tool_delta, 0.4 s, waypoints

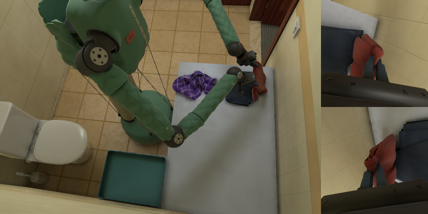R 431 1379 698, 72 69 0, -69 72 9, 9. L 450 1380 833, 70 69 -17, 69 -72 -8, 8. Base. Camera 1547, -10 92 38, 99 11 0

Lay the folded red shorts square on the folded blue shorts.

R497608480506500500496 L501393479493500501497 B500500500
